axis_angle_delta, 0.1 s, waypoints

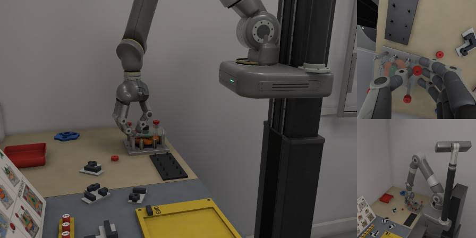R 463 -85 97, 0 -1 -100, 93 36 0, 20, tips 0 -20 174, 30 14 176, 0 23 179, -30 14 176. Base. Camera 500 1082 467, -16 -95 -28, -99 16 2

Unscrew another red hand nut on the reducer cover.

position: 0.1 0.0 0.0; rotation: 0.01 0.01 1.00 41.5; gripper: 0.5; thumb: 0.0 0.9 -0.3; index: 0.0 0.1 0.0; middle: 0.0 -1.1 -0.3; ring: 0.0 0.0 0.0
base: 0.0 0.0 0.0
